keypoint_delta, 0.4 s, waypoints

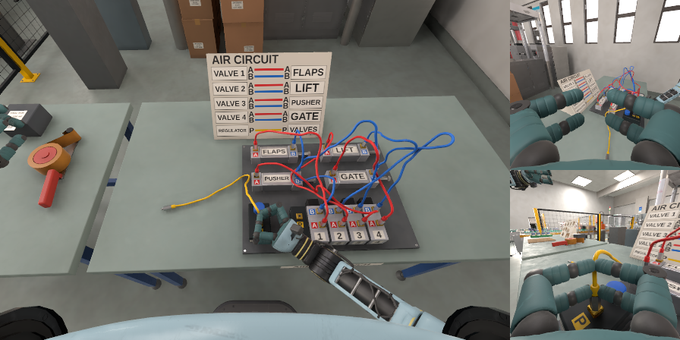R 2 612 256, -80 -9 59, 59 1 81, 0, tips 19 -6 109, 19 6 109, -19 10 106, -19 -11 106. L -422 313 308, 87 0 50, 50 0 -87, 26, tips 19 21 109, 19 -21 109, -19 -21 109, -19 21 109. Base. Head 0 57. Camera 1541, 0 84 54, 100 0 0

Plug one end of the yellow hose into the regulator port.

R501503500484500479514500521t500485500i500514499m500512504r500488504 L500500502497501505502501497t500500500i500500500m500500500r500501500 B500500500 E499500
